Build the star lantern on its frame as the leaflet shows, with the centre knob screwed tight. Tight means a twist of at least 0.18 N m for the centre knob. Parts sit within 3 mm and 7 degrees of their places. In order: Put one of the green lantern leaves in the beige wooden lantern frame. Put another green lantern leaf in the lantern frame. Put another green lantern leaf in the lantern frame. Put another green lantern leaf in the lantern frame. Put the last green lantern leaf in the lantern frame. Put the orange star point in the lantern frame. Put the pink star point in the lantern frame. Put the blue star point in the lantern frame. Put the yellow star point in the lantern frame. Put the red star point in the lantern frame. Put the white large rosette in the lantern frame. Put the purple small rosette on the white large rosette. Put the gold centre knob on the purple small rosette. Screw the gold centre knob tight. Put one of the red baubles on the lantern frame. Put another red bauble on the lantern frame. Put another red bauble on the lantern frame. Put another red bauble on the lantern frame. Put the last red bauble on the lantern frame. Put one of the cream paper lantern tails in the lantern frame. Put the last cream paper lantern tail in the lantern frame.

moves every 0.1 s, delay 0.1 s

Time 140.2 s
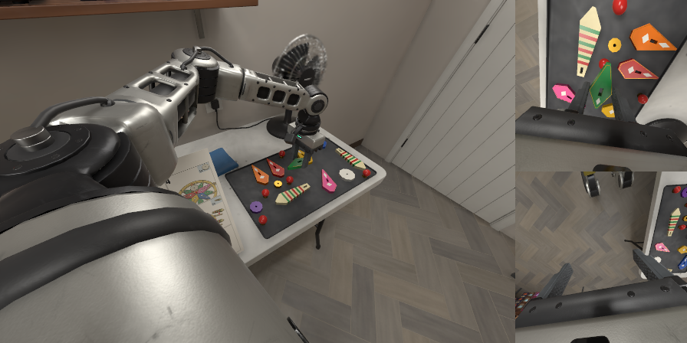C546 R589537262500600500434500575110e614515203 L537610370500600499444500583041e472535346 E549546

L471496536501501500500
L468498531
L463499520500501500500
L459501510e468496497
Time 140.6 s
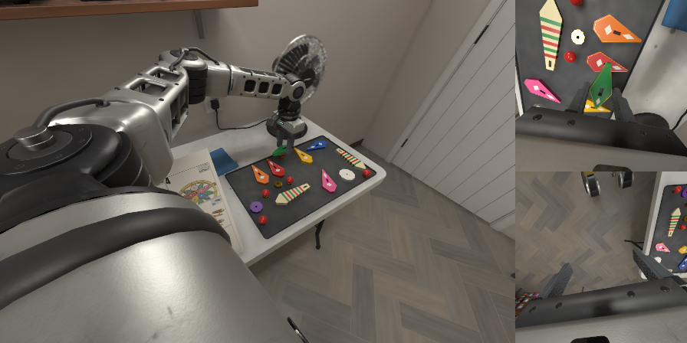C546 R589537262500600500434500575110e614515202 L522609383500600500445500584041e464535346 E549546

L456501502e463494495
L455499497
L455499496500501500500
L455501497
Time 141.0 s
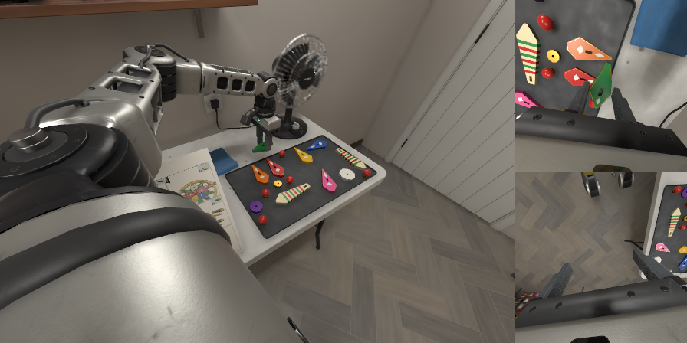C546 R589537262500600500434500575110e614514203 L503608383500600500446500584041e447533342 E549546

L454501496
L453501495
L454499493500501501500
L456498492
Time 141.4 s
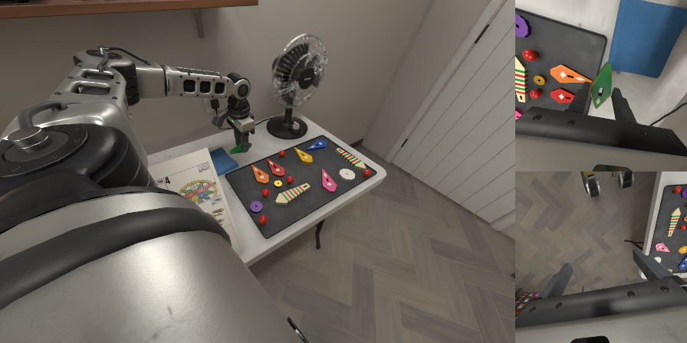C546 R589537262500600500434500575110e614514203 L485609382500600500446500584041e431533335 E549546

L456497491
L455498490
L455500489499501500500
L456500490
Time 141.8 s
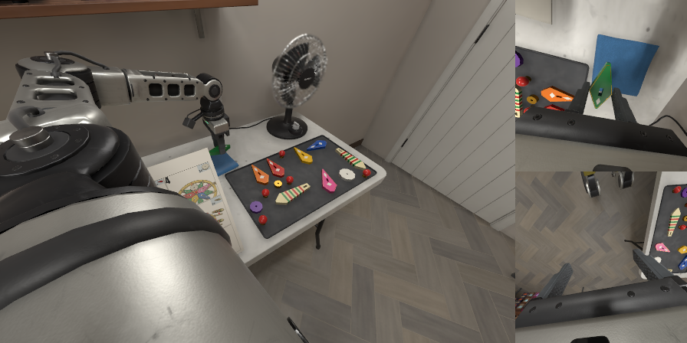C546 R589537262500600500434500575110e614514203 L466608377500600500447500585041e417533325 E549546

L456500491
L456501491
Re500499500 L456502490500501500500e481500474
L456502489e482501473
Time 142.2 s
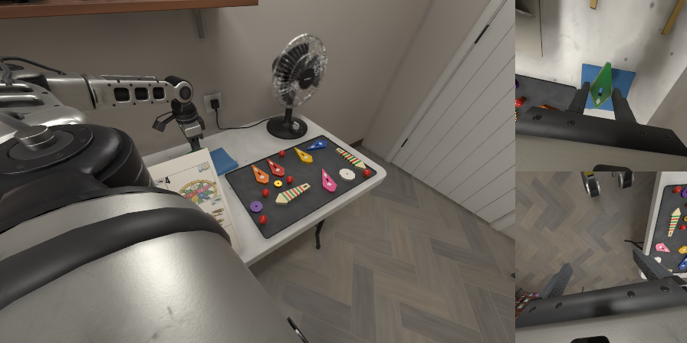C546 R589537262500600500434500575110e614514203 L446608373500600500448500585041e408532314 E549546

L457502487e484500473
L458501485e485499473
L458501484500501501500e487499473
L459501482
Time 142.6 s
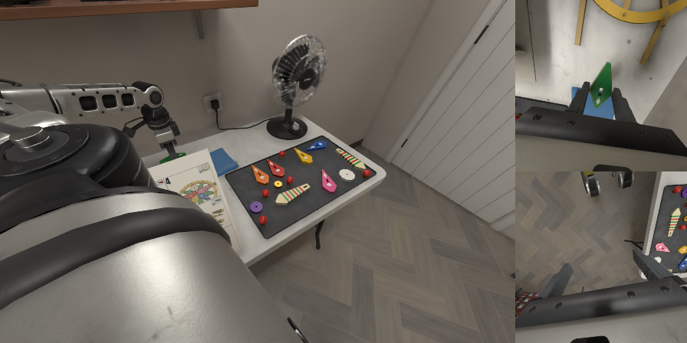C546 R589537262500600500434500575110e614515203 L425609367500600500449500586041e401533302 E549546

L460501480
L461500480
L462500480500501500500
L461501479e493501475
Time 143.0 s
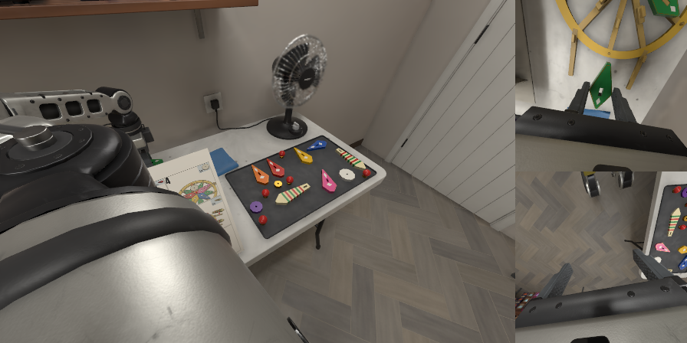C546 R589537262500600500434500575110e614515203 L410609359499600500450500586041e397531290 E549546

L460504479e495504477
L462508481
L469519486
L477530490
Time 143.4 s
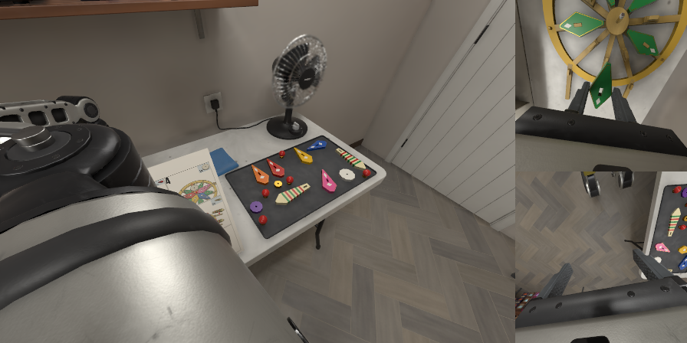C546 R589537262500600500434500575110e614514203 L393612350500600500450500587041e396533282 E549546

L488531494
L496524497
L500513499
hold
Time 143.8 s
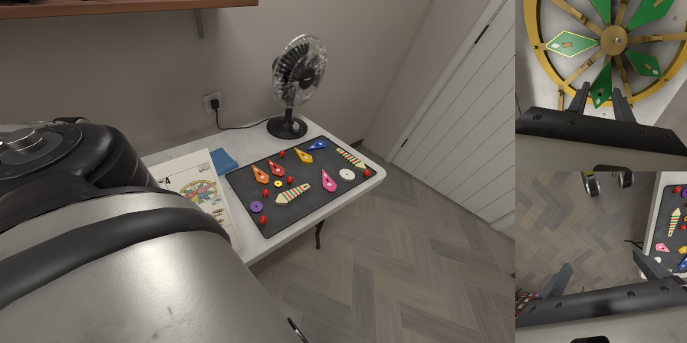C546 R589537262500600500434500575110e614514203 L388624348500600500450500587041e396537284 E549546

hold
hold
hold
L499501500
L499502500
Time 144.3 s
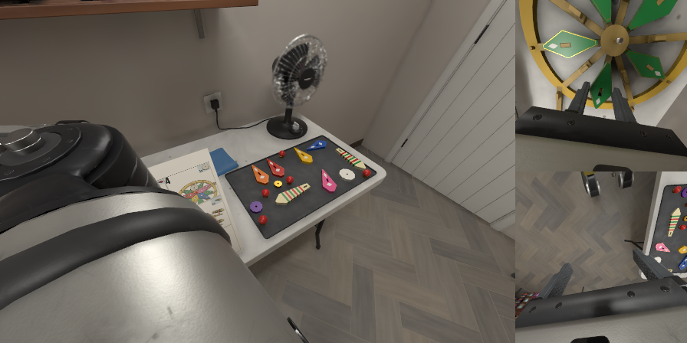C546 R589537262500600500434500575110e614514203 L388624348499600500450500587041e396537284 E549546

L499504500
L498505500
L497504500
L498503500
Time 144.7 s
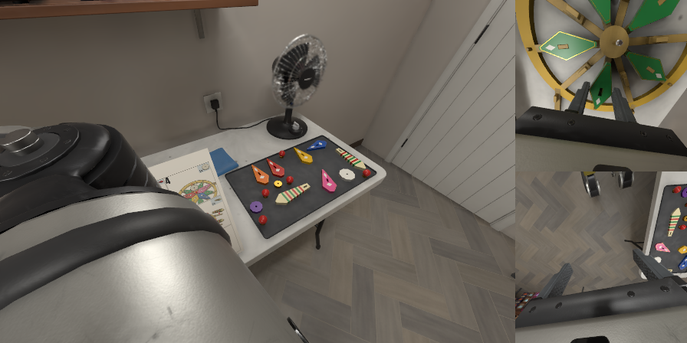C546 R589537262500600500434500575110e614514203 L387626348499600500450500587041e396538284 E549546

hold
hold
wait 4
L500502500
L500504500
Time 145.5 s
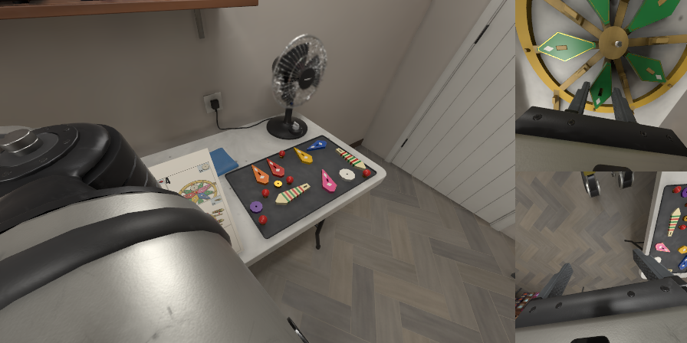C546 R589537262500600500434500575110e614514203 L387626348499600500450500587041e396539284 E549546

L500504500
L500504500
L500504500
L500504500
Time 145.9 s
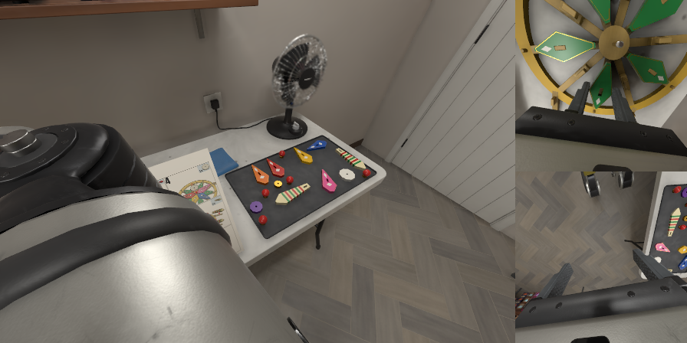C546 R589537262500600500434500575110e614514203 L387628348499600500450500587041e397540285 E549546

L500505500
hold
L500500500
hold
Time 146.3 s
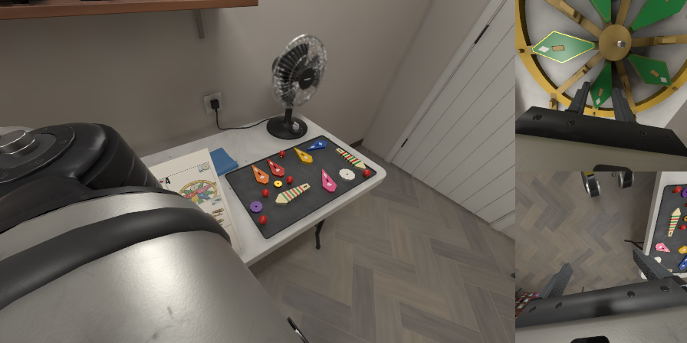C546 R589537262500600500434500575110e614514203 L387629348499600500450500587041e397540285 E549546

hold
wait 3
L500500500500500500514
L500500500500500500511
hold
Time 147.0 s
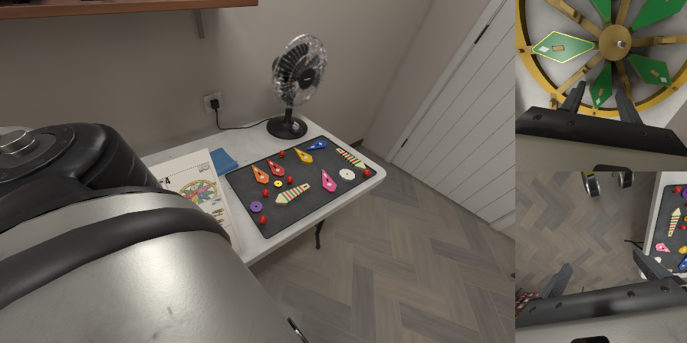C546 R589537262500600500434500575110e614514203 L387629348499600500450500587053e397540285 E549546

hold
hold
L500497501
L500492501
L500485500
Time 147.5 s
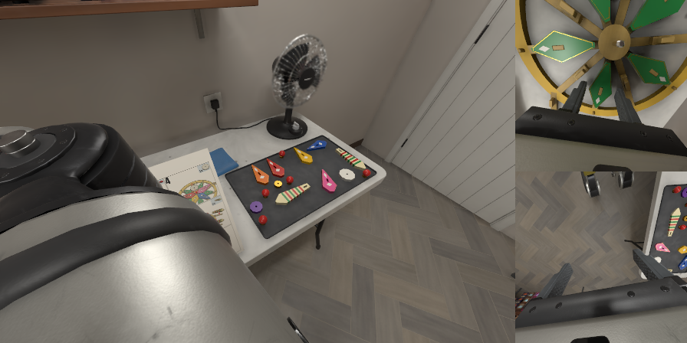C546 R589537262500600500434500575110e614514203 L387627348499600500450500587052e397539285 E549546

L500478499
L501475499
L500474498
L499478499
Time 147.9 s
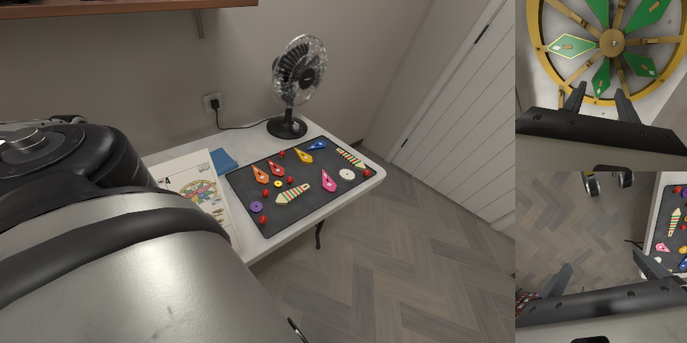C546 R589537262500600500434500575110e614514203 L387616348499600500450500587052e396534282 E549546

L499483500
L500490500
L500496500
hold
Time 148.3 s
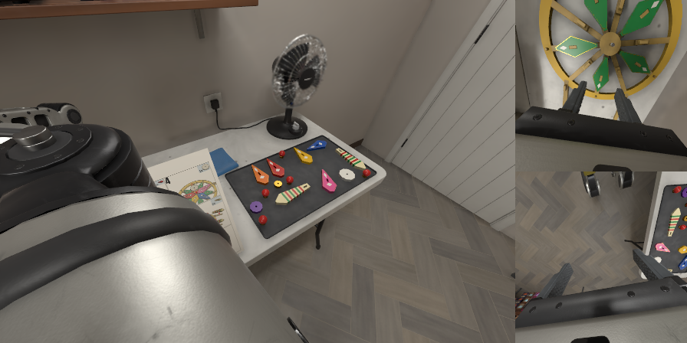C546 R589537262500600500434500575110e614514203 L387612348499600500450500587052e396532281 E549546

hold
L502500501500500500504
L508499505500497500500
L515497510500493500500
L525496517500489500500
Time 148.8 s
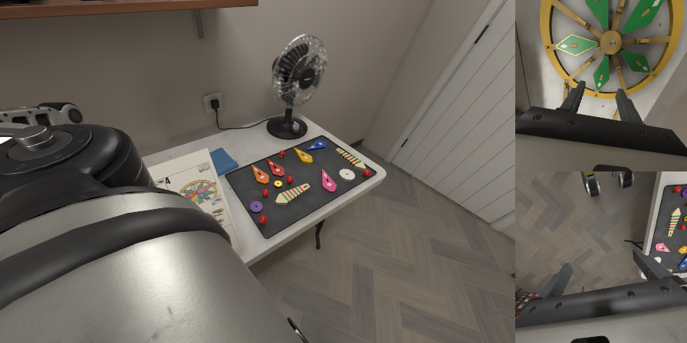C546 R589537262500600500434500575110e614514203 L391612350499600500446500584056e396531283 E549546

L533496523500486500500
L537497524500484499500e505501523
L538498523500484499500e505504523
L538498522500484500500e507503524
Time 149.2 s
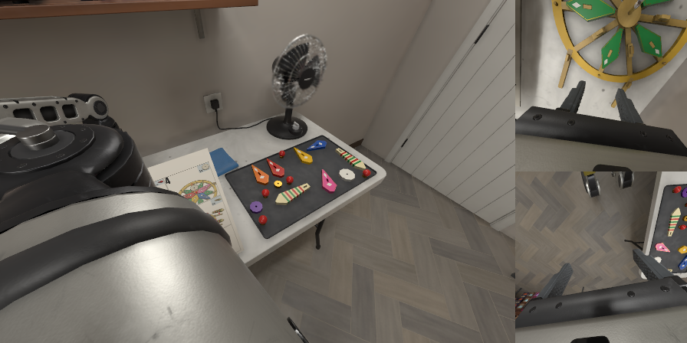C546 R589537262500600500434500575110e614514203 L404610358500600500430500572056e398531292 E549546

L538498521500484500500e508501525
L539497519500483500500e509501524
L540496517500483500500e510501523
L540496514500484500500
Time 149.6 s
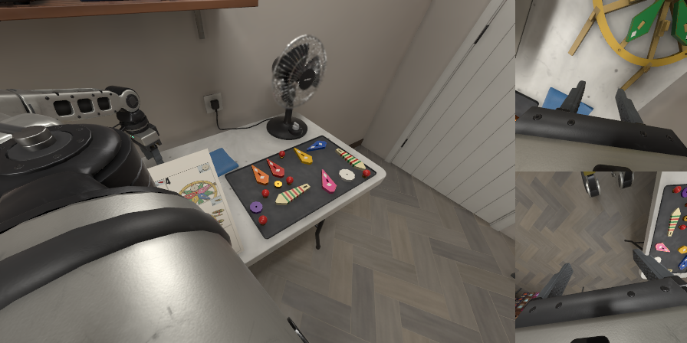C546 R589537262500600500434500575110e614515202 L423610368500600500413500550056e402532303 E549546

L540498512500484500500
L540499508500483500500
L541500505501483499500
L541500502501484499500
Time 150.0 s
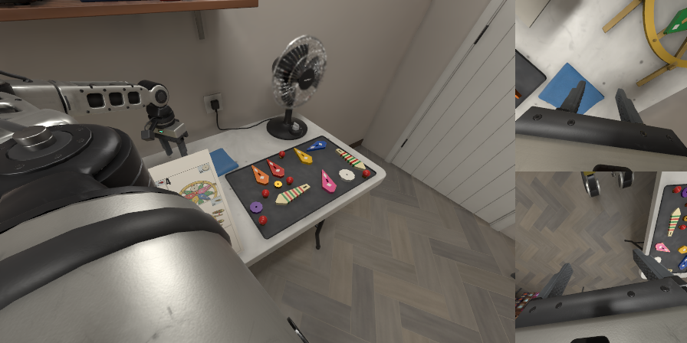C546 R589537262500600500434500575110e614515202 L441609372500600500404500526056e407532312 E549546

L541500500500484500500
L538501500500483500500
L534502500500483500500
L533501499500484500500
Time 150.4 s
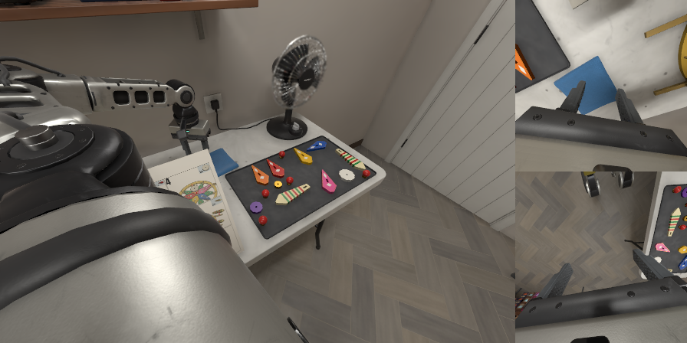C546 R589537262500600500434500575110e614515202 L456609372500600500400500505056e413532320 E549546

L533501498500484499500
L532502497500483499500
L532503496500483500500
L534503496500484500500
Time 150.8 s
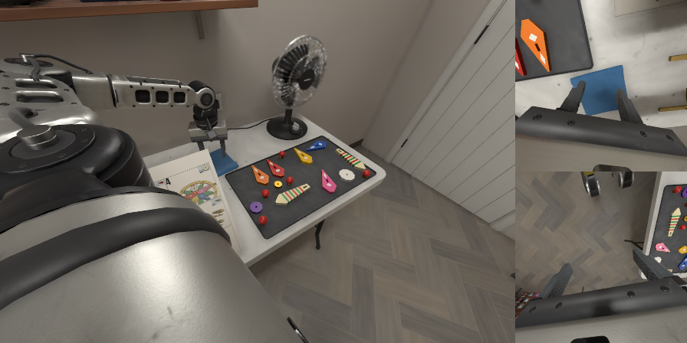C546 R589537262500600500434500575110e614515202 L470610371500600500402500480056e419533327 E549546

L536503497500484500500
L539504497500484500500
L541505497500485500500
L542507496500489499500
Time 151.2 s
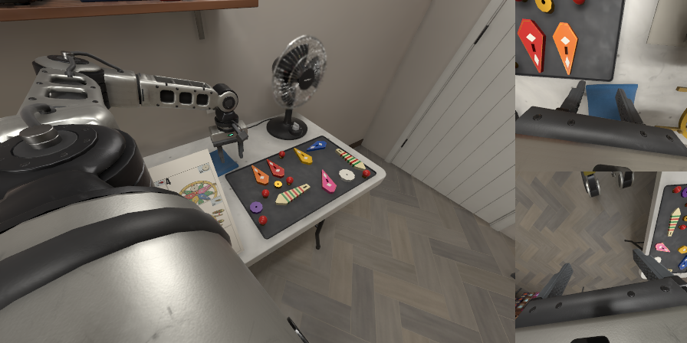C546 R589537262500600500434500575110e614515202 L486612369500600500410500457056e430534335 E549546

L541510496500493499500
L536518496
L530525496
L518526498
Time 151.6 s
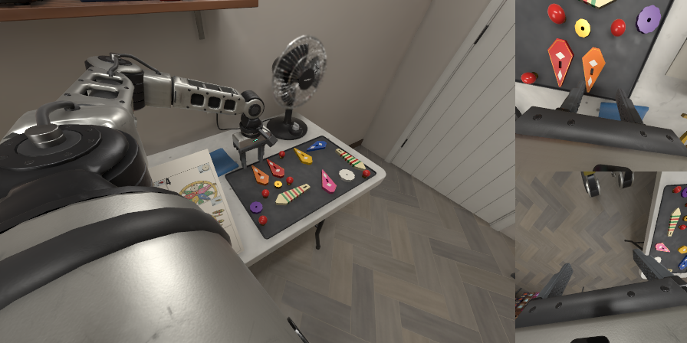C546 R589537262500600500434500575110e614515202 L503618367500600500414500449056e443538341 E549546

L507522500e514504505
L501513500
hold
hold
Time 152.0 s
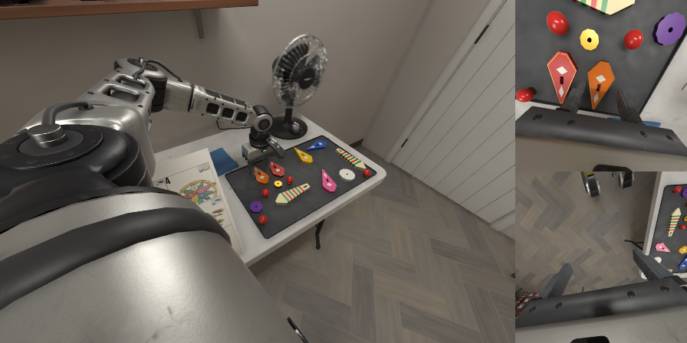C546 R589537262500600500434500575110e614514203 L507625367500600500414500449056e447538342 E549546

hold
hold
L500502501
L501505502500499500500
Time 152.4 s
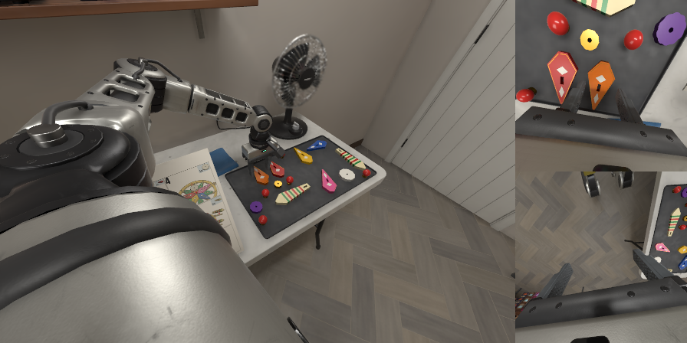C546 R589537262500600500434500575110e614514203 L507626367500600500414500449056e447538342 E549546

L502506502
L502505502
L501505501
L500506500
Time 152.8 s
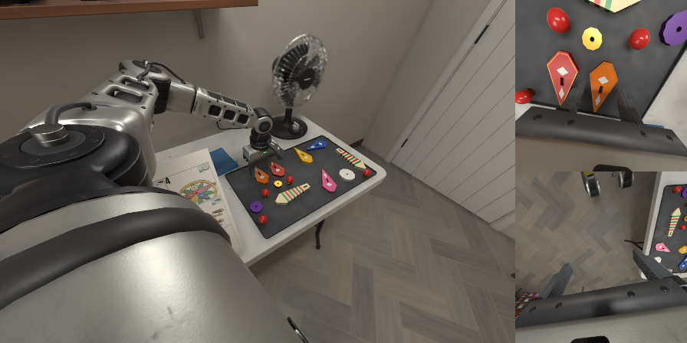C546 R589537262500600500434500575110e614514203 L507628368500600500414500448056e448539343 E549546

L500506500
L500506500
L500506500
L500505500
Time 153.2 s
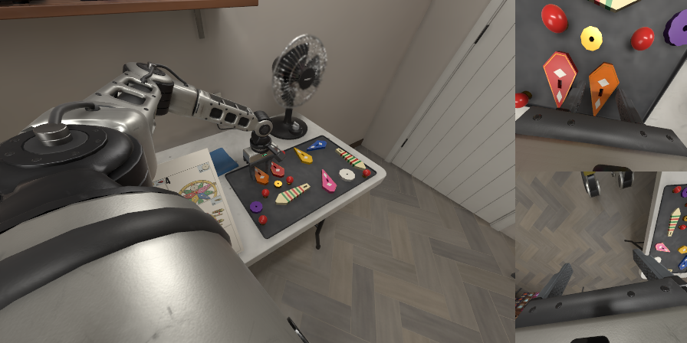C546 R589537262500600500434500575110e614514203 L507631368500600500414500449056e449540343 E549546

L500503500
hold
hold
L500500500500500500460
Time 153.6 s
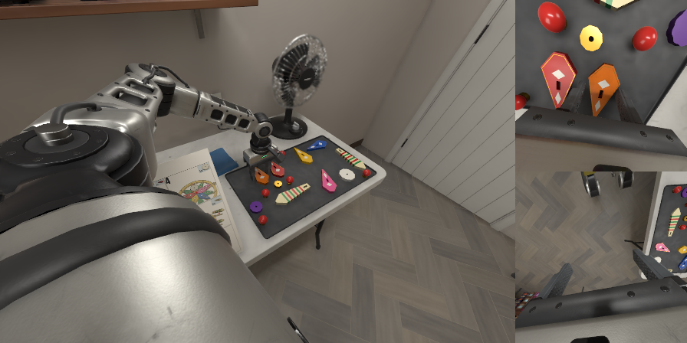C546 R589537262500600500434500575110e614514203 L507631368500600500414500448055e450541343 E549546

L500500500500500500460
L500500500500500500460
L499500500500500500490
L499500500500500500490
L500500500500500500490
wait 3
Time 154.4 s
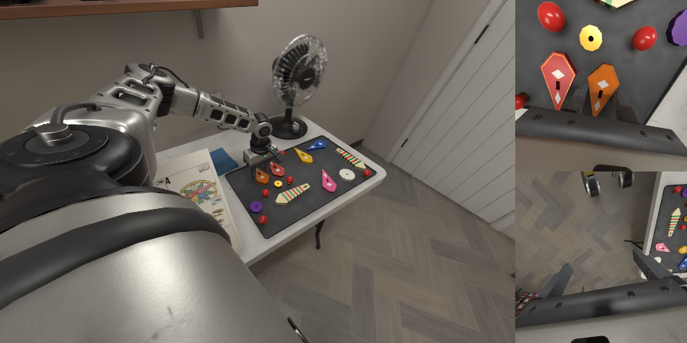C546 R589537262500600500434500575110e614514203 L507631368500600500414500448045e450541343 E549546

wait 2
L500494500
L500487500
L500480500
L500476500
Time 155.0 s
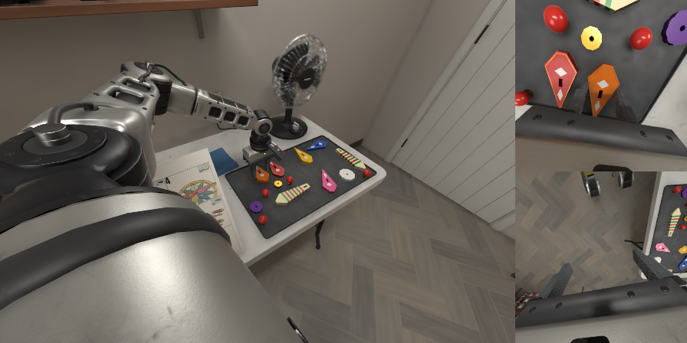C546 R589537262500600500434500575110e614514203 L507625368501600500414501449045e448539342 E549546

L500478500
L501484500
L501492500
hold
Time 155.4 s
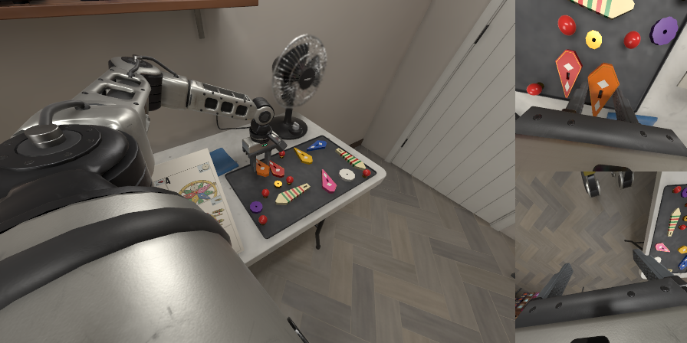C546 R589537262500600500434500575110e614514203 L507619368500600500414500448045e445537342 E549546

hold
L492497501500499500500
L481494502
L469492503500499500500
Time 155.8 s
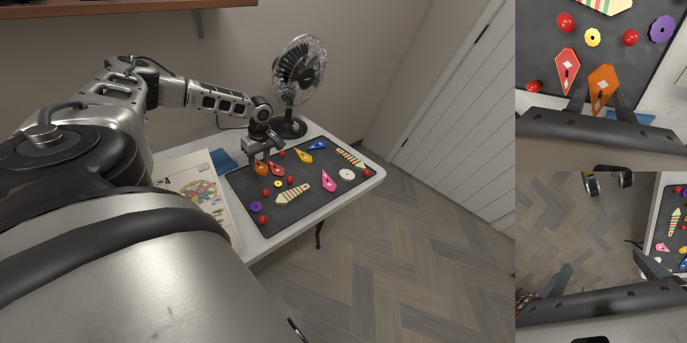C546 R589537262500600500434500575110e614514203 L503618368500600500415500448045e442536341 E549546

L461491503500498500500
L459490502500497500500
L459490502
L460489503499498501500
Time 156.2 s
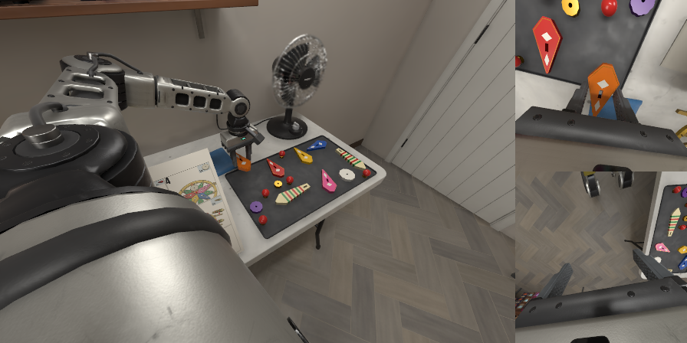C546 R589537262500600500434500575110e614515203 L486614370501600500416501445045e428534333 E549546

L459489503499497501500
L458489503
L457489503500498500500
L457491503500497500500e477499477
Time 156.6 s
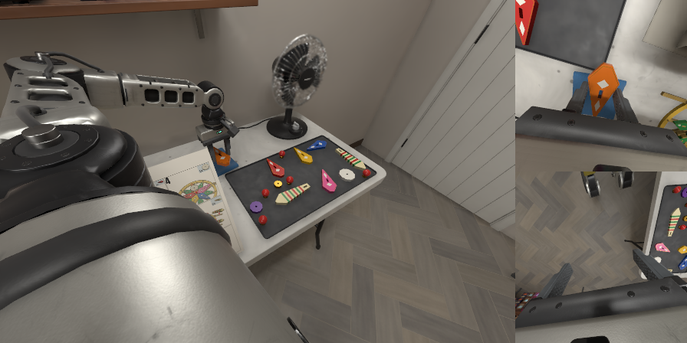C546 R589537262500600500434500575110e614515203 L468609371500600500418500442045e417532324 E549546

Re500501501 L456494502e480502478
L457497503500498501500
L457499503500497501500
L456499499500497500500
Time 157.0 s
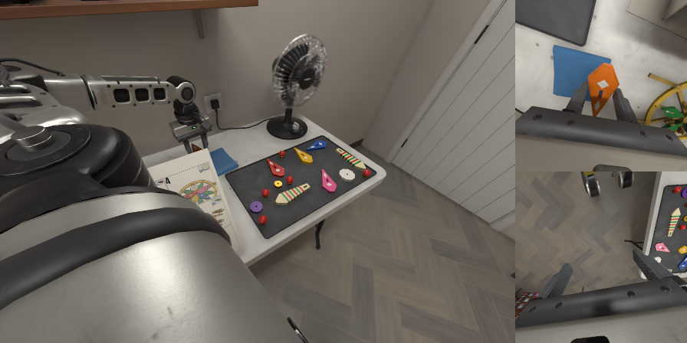C546 R589537262500600500434500575110e614515203 L449607372500600499421499439045e409533315 E549546

L455498496500497500500
L455498495500497501500
L456499494500497501500e488501479
L458500492500497500500
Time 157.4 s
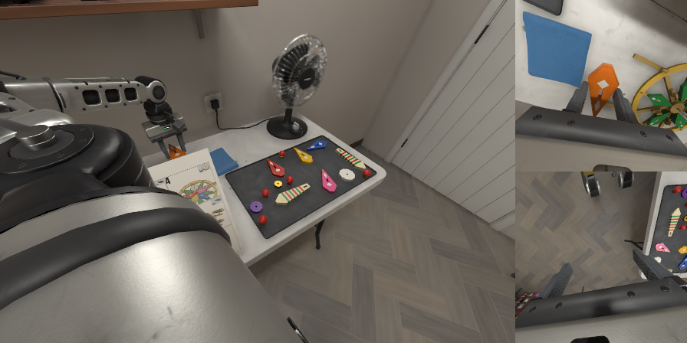C546 R589537262500600500434500575110e614514203 L427606370500600500424500435045e403531306 E549546

L458502491500497500500
L458502489500497501500
L458501487500497501500
L459500486500497500500e492501479
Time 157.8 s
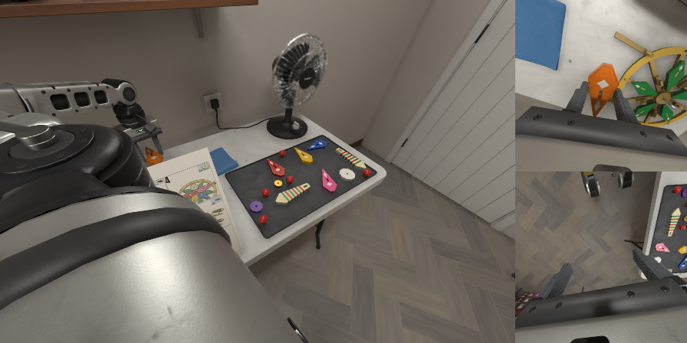C546 R589536262500600500434500575110e614515203 L408606365499600500427499432045e400531297 E549546

L460501485500497500500e494503481
L460501484500497500500e494502482
L459500484
L459500485500498500500
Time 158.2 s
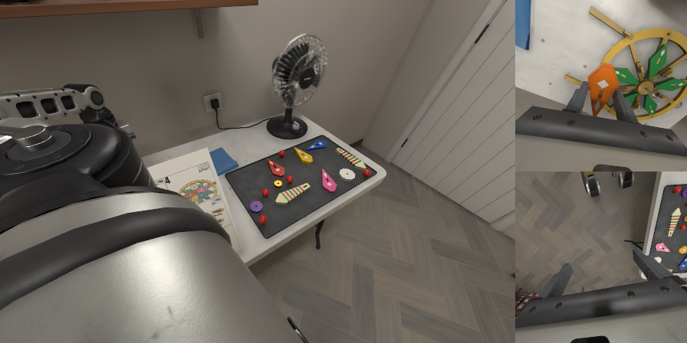C546 R589537262500600500434500575110e614515203 L393607359500600500429500430045e397532289 E549546

L459500486500498501500
L459500486500498501500
L459500486
L459501487500499500500
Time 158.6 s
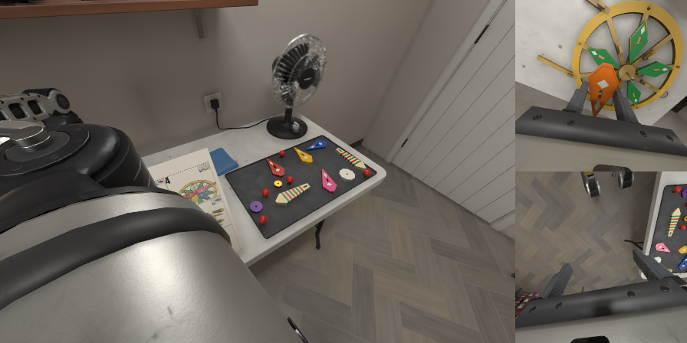C546 R589537262500600500434500575110e614515203 L375607352499600500431499428045e396533286 E549546

L460505489
L469517491
L479528493
L490528497
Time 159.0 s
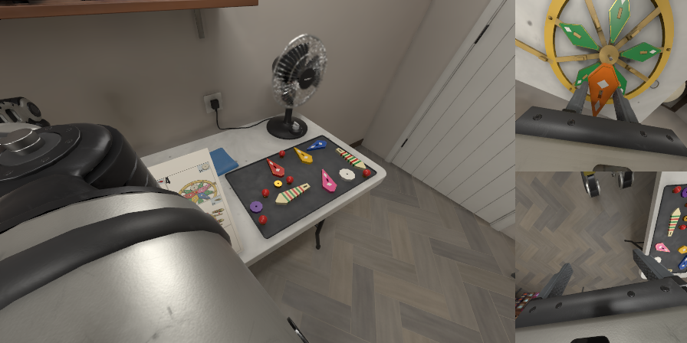C546 R589537262500600500434500575110e614515203 L360615348500600500431500427045e397539289 E549546

L498522500
L501512501
hold
hold
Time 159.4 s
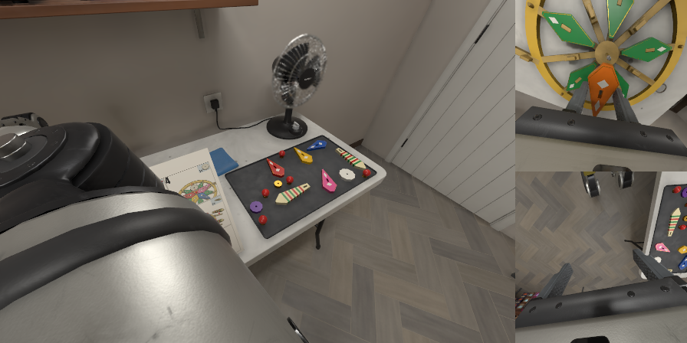C546 R589537262500600500434500575110e614515203 L360620348499600500431499428045e398542291 E549546

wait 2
L500502500
L500504501
L500505502
L500506501
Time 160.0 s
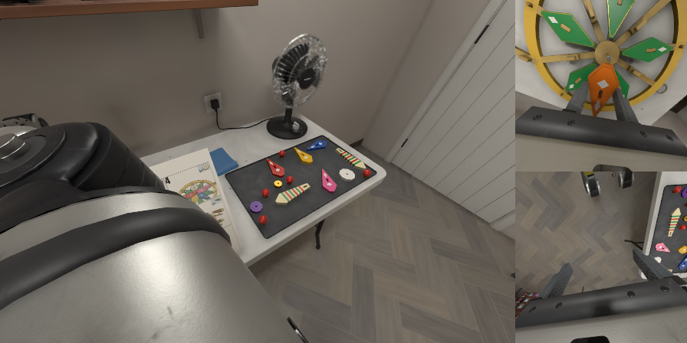C546 R589537262500600500434500575110e614515203 L360621349499600500431499427045e399543292 E549546

L500506500
L500505501500499500500
hold
hold
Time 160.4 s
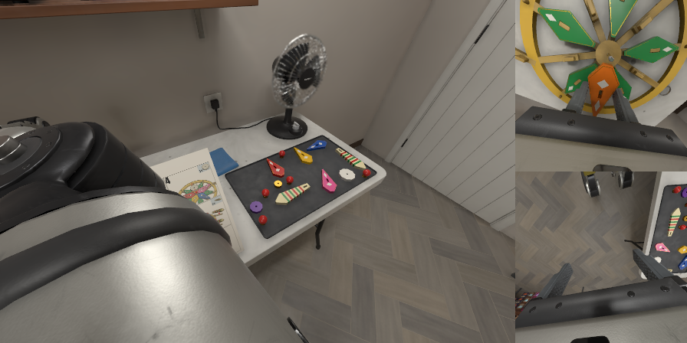C546 R589537262500600500434500575110e614515203 L360623349499600500432499427045e399545293 E549546

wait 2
L500501500500501500500
L499502500
L499503501
L500504501
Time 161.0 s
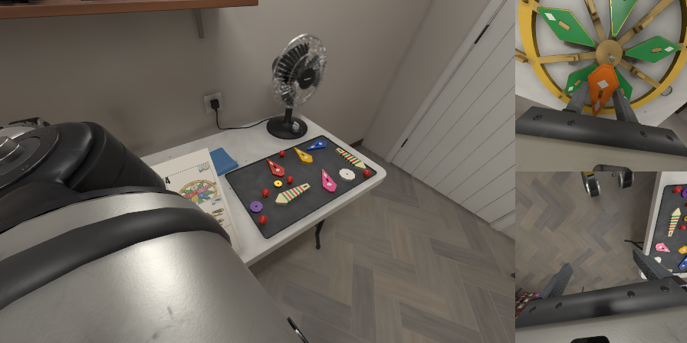C546 R589537262500600500434500575110e614515203 L360624349499600500431499427045e399545293 E549546

L500505502
L499505501
L499504500
L500504499
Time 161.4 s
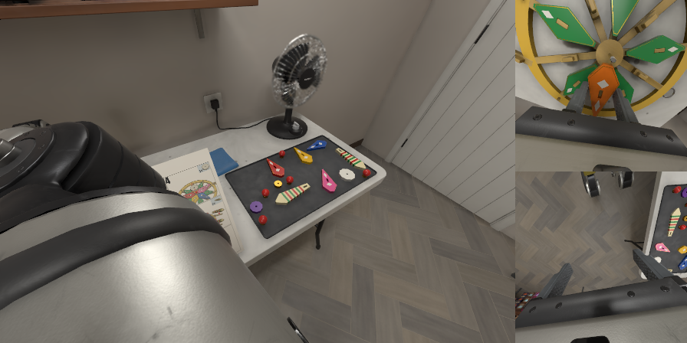C546 R589537262500600500434500575110e614515203 L360626349499600500431499427045e400547294 E549546

L500505499
L500504499
L500500500
hold
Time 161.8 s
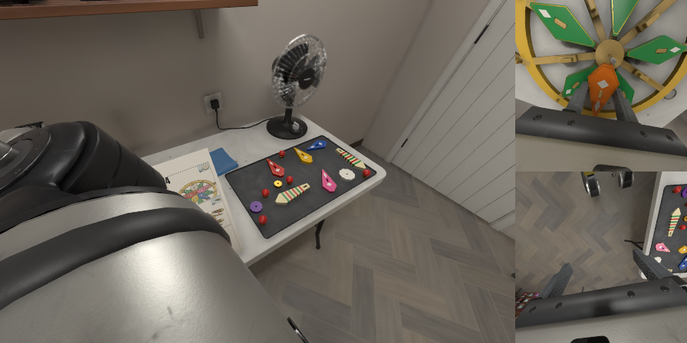C546 R589537262500600500434500575110e614515203 L360627349499600500431500427045e400547295 E549546

hold
hold
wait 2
L499500500500500500514
L499500500500500500510
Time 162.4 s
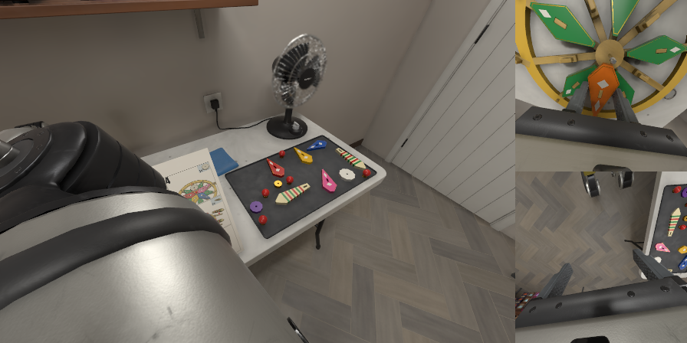C546 R589537262500600500434500575110e614515203 L360627349499600500431499427056e400547295 E549546

hold
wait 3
L500499500
L500495499
L500490499
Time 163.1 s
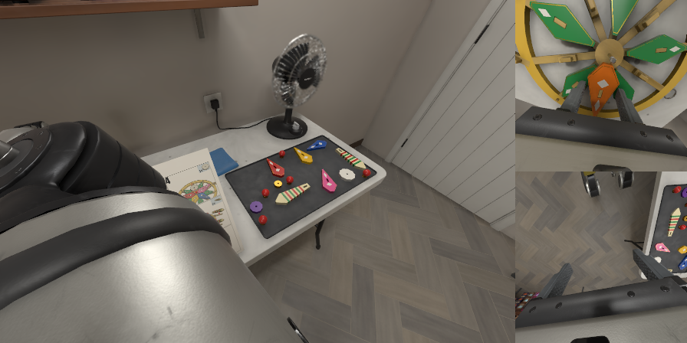C546 R589537262500600500434500575110e614515203 L360626349499600500431499427055e400546294 E549546

L500484500
L499480501
L499478500
L499478499
